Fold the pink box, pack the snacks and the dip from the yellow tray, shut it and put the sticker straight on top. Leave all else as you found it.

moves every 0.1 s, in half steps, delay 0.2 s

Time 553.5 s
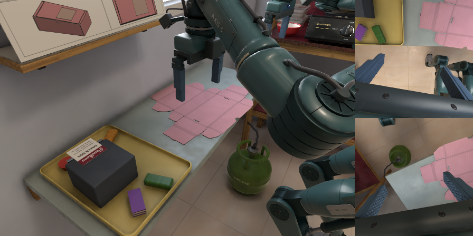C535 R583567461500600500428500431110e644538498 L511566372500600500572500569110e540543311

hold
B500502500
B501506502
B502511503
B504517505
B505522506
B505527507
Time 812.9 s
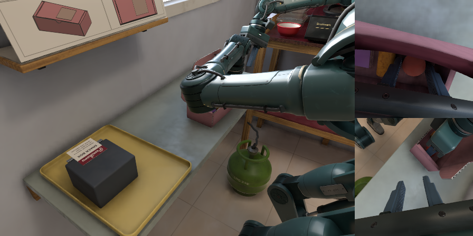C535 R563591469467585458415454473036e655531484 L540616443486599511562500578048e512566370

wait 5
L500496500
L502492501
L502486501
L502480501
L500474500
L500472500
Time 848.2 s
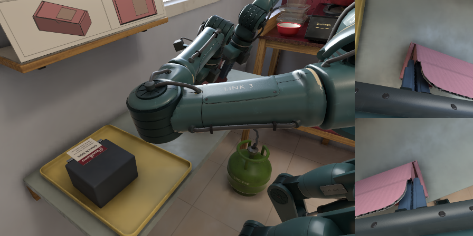C535 R538592443472593525573504568002e605500465 L509591409472593524556496582002e490552329

R508512494516498515500 L506510494513504519500
R506510495516496515500 L506510494514502517500
R506510495515496513500 L506510495512502516500
R506510495515498513500 L506512495512502516500
R505510497512498510500 L505510497509502513500
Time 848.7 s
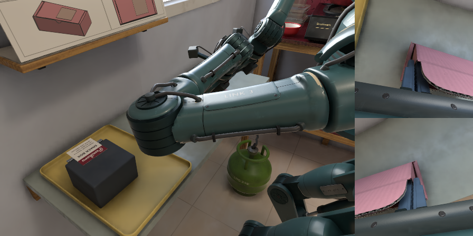C535 R540594442459584536571504571002e603502464 L511594407459584535559495580002e491556326

R503506497508498507500 L503506497505502510500
R500502500505500504500 L502502499503502505500
hold
R500500500
hold
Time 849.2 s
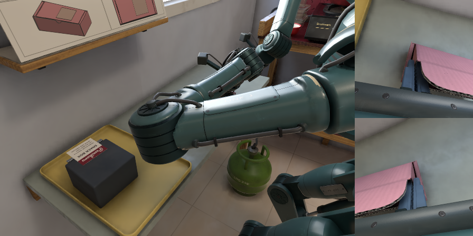C535 R541596441450575544569503573002e599505463 L512596406450575543561496579002e491558324

hold
L500500500500500500514
L500500500500500500510
hold
hold
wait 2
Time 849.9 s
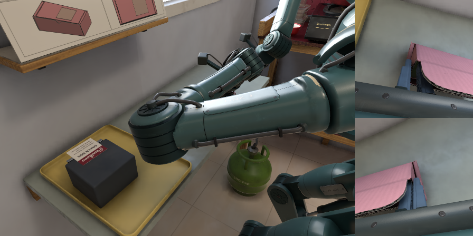C535 R541596441450575544569503573002e599505463 L512596406450575543561496579012e491558324

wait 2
L503496497
L507490492
L510484488
L512482489e498486501
L509482490
L507486492
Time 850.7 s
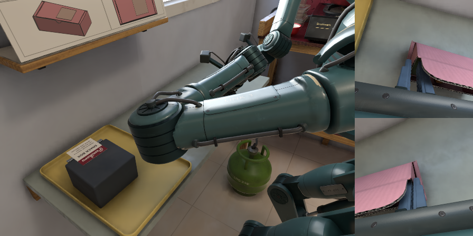C535 R541596441450575544569503573002e599505463 L514594405450575543562496579012e491558324

L502490492501500498500
L496494493501500496500
L491498489500500492500
L486498483501500490500
L483498480502500488500
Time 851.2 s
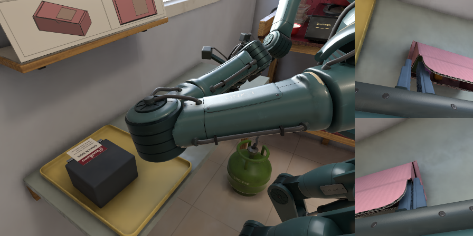C535 R541596441450575544569503573002e599505463 L514591402451576543561494579012e491555323

L484500483502498486500
L487498488503498482500
L491498489505498483500
L492496491510498482500
L494496492513498479500
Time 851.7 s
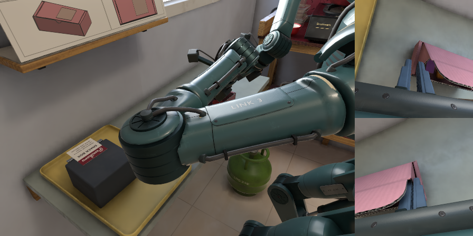C535 R541596441450575544569503573002e599504463 L510590398461581545559485579012e491553311

L496496493514498475500
L496496493517498472500
L495494494519498470500
L497492495519498470500
L499492496517498472500
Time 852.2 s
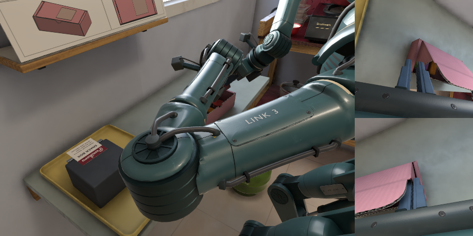C535 R541596441450575544569503573002e599504463 L509589396478581555552462577012e494552297

L499494496518496470500
L501494496518498470500
L499492498515498471500
L501492498513498471504
L500494500514500469500
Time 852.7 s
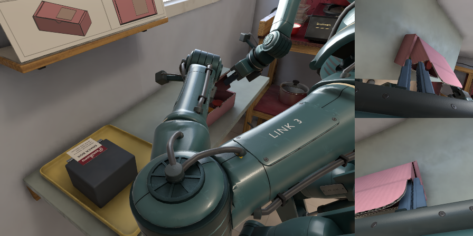C535 R541596441450575544569503573002e599504463 L509587395498574567536438570012e499549284

L502492501516500467506
L502490499516498467500
L502490499514498467507
L502492501514500467500
L500494500512502466500
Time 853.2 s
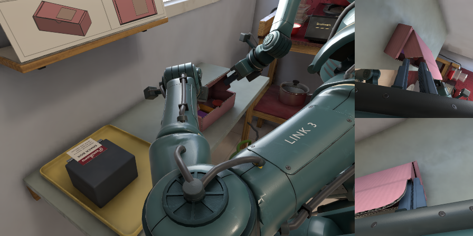C535 R541596441450575544569503573002e599504463 L509584394517562576514422560024e503547278

L502494501512502466500
L504492501512502468500
L504492501509504469500
L504494501507506469500
L506496502507508469500
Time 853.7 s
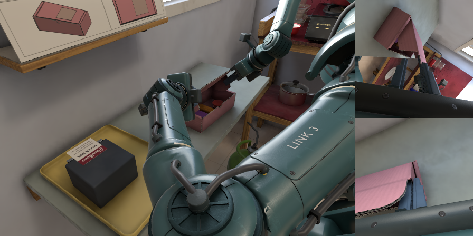C535 R541596441450575544569503573002e599504463 L509582394534545582490415551026e504549276

L507494504508508467500
L508494507507508464500e492520519
L508494507505510464500
L506494506505510464500
L506496506504510466500e498542520
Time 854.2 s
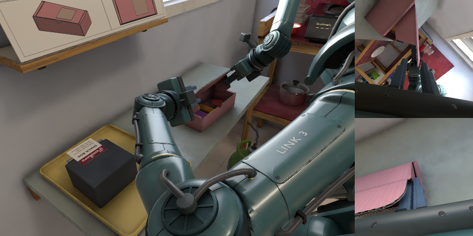C535 R541596441450575544569503573002e599504463 L510581395551526582467418547026e503554279

L506496506504510468500
L506496506504508472500e504544520
L505496506503506476500
L505500506501506482500e508536515
L503498505502504488500
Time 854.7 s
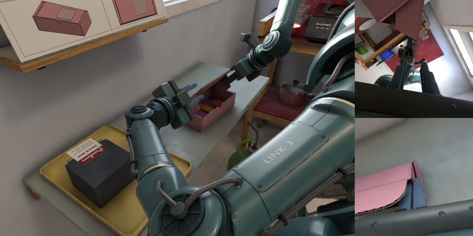C535 R541596441450575544569503573002e599505463 L512580397563506577449428548026e503563284

L501498502500502492500
hold
L500500500
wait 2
L505500506e503512503
L509500511
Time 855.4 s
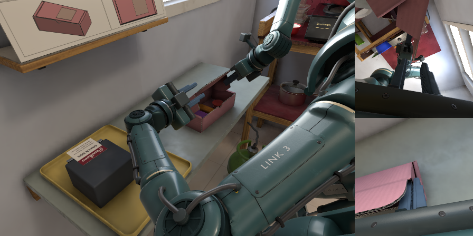C535 R541596441450575544569503573002e599504463 L512579398565500576444433549026e504568287

L516500517e505522510
L518498522499500498500e506528514
L522500525e507532517
L520498525499500498500e507528519
L515498519
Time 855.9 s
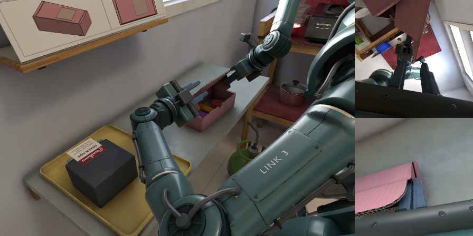C535 R541596441450575544569503573002e599505463 L515579401565500576444433549026e505573289

L510498514e505516512
hold
L501500502
L500502500
L500502500500500500486
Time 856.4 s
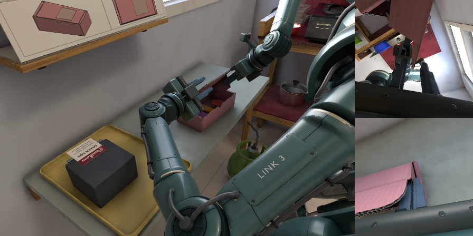C535 R541596441450575544569503573002e599505463 L519579406566500576443434549026e506578293

hold
hold
hold
L500500500500500500488
hold
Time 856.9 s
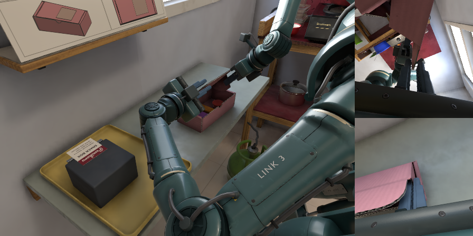C535 R541596441450575544569503573002e599505463 L519579406566500576443434549012e506578293

hold
hold
hold
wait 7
R500500500499500502514
R500500500499500502510
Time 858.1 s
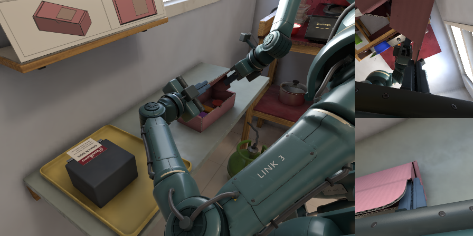C535 R541596441450575544569503573002e599505463 L519579406566500575443434550002e506578293

R500500500500500500500
hold
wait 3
R501498498
R506494495
R511486491
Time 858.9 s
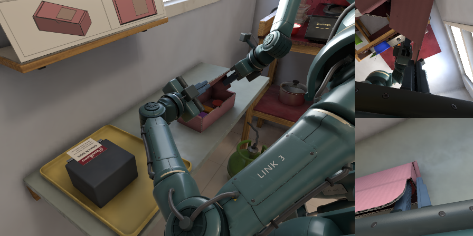C535 R541596441450575544569503573012e599505463 L519579406565500576443434549002e506578293

R514482490
R514482490
R511484493
R509490499
R510494507497498497500e515488505
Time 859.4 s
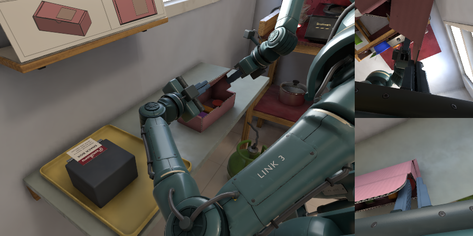C535 R544593439450575544569503573012e600502463 L519579406565500576443434549002e506578293

R514496517495498494500
R517498520492496491500
R521500521490494491500
R520500523492494491500e553508531
R516500522492492491500e551516532
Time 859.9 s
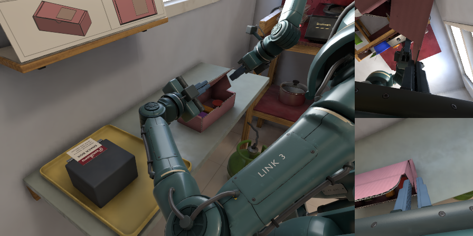C535 R547591441452578540567503574012e606500465 L519579406566500576443434549002e506578293

R512504516490488491507e552522535 L502502499
R512504516490484491500e556528536 L505506497502500501500e509510499
R512508516490478493516e562536536 L509512492503500503500
R509508517490474493500e565538534 L512518489505500506500
R507510517488470492526e564540530 L514522488506500506500
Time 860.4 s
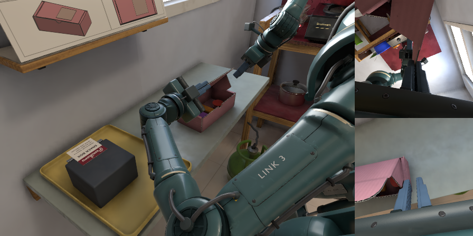C535 R551592446456585529560504580012e620504474 L519580405565500576443434549002e507579292

R505510516487468494500e559540524 L514524488506500506500
R504512514490468499529e552542520 L512526487506500508500
R501510511491468501500e545542518 L512528487508500509500
R499510510493470502521 L512530489509500511500
R497510510494470505500 L510532488511500512500
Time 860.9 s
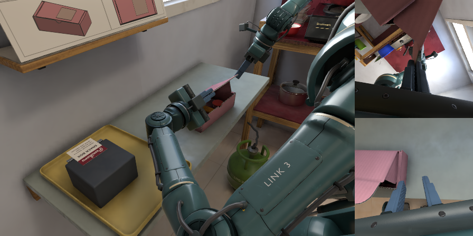C535 R553594450455589510540510591033e636515481 L522584403565500576448428545002e510581289

R496510507496470507515e530528505 L509534490511500512500
R497512503495468509500e531540507 L506532494509500511500
R497514503495466511516 L504528495507500511500
R494512506494466513500 L501524496508500509500
R494514506496466513515 L501524498506500508500
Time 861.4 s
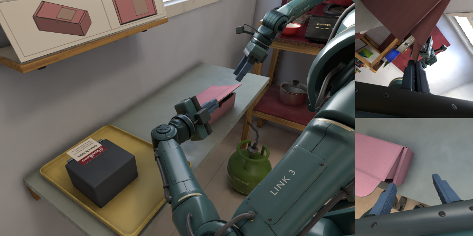C535 R553597453451587490509517598071e645523484 L525592400565500576458417536002e513584287

R494512505495464515500 L500520500506500506500
R495512503495466515508 L498514499503500503500
R493512502495470515500
R494514500497472516500 L498500501
R494514500497472516500 L495490503495500496500
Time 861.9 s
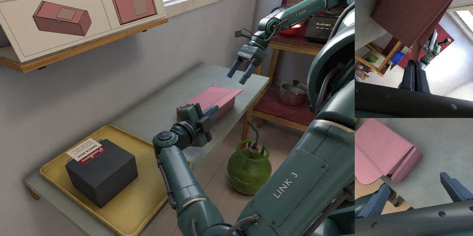C535 R551600454447579469476521595100e649531485 L526596399566500576466411530002e516586287

R494514498499472518505 L494480505494500494500
R491516495497472522500 L494476505492500491500
R489518495499472525505 L494476506492498491500
R487516494499474525500 L494478506492498491500
R488514492499476525500 L492478506493500489500
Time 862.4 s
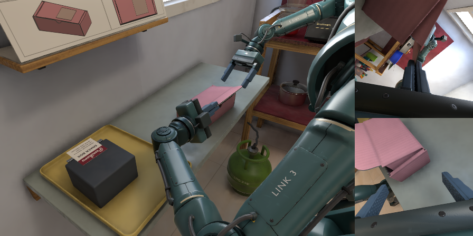C535 R549604453445569453450517585105e650541485 L526592400566500575463413533002e514585288

R488514492499476525500 L489476509491500489500
R488514492499478525500 L486476510491500489500
R490512493500482521500 L486478510491500489500
R493510496500486515500 L489482509491500489500
R495506496499492510500 L492486506494500492500
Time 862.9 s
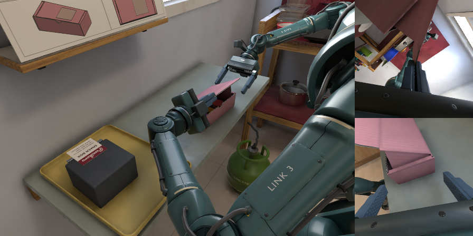C535 R545608451443556440430505571110e648553484 L523586402566500575456419539002e511582289

R499504498500496506500 L494492505497500497500
hold
L500498500500498500500
hold
hold
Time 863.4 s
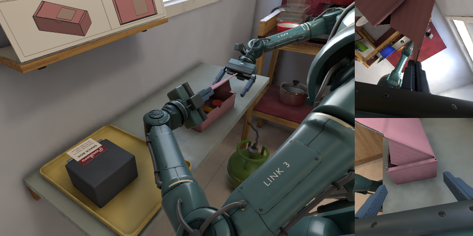C535 R544609450443551436425498566110e647557483 L521583403566500575451424543002e509581291

R497502497
R494506494498500501500
R489510488
R484512483
R481514480499500502500
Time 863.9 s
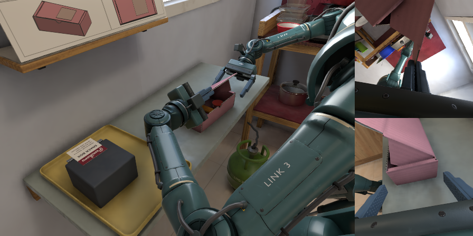C535 R544610450443551436425498566110e647557483 L521583403565500576451424543002e510581290

R481516480498500501500
R481514482498500501500
R484512485
R487510488499500502500
R492506493
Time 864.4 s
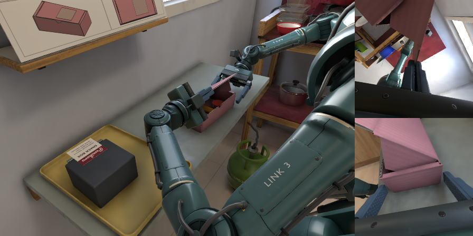C535 R539613445442548434425499566110e642561482 L521583403565500576451424543002e510581290

hold
R498500499
R500500500500500500478
hold
hold
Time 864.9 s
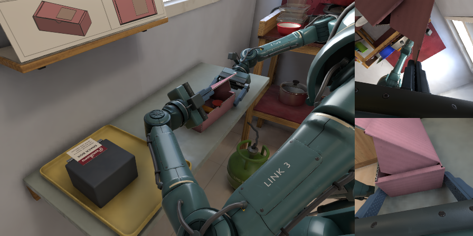C535 R537615443442548434425499566110e640562482 L521583403565500576451424543002e510581290

R500500500
hold
hold
hold
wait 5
L500500500503502503500
